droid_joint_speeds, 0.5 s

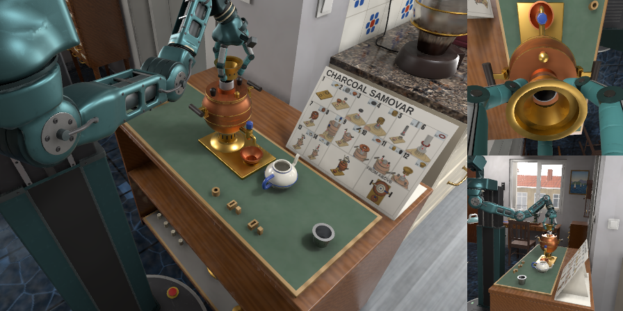R joints -117 68 63 -33 -106 -138, -143 538 300, -2 -5 -100, -52 -86 5, 49, tips 0 -33 151, 29 17 152, -27 16 152. Torso joints 633. Base. Camera 563 -23 778, -57 47 -67, 63 77 0

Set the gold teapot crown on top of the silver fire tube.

[-0.03, 0.03, -0.08, 0.00, 0.02, 0.04, 0.77, 0.000, -0.004, 0.002, -0.002, 0.000, 0.000, 0.000, 0.000, 0.000, 0.000, 0.000, 0.000, 0.000]
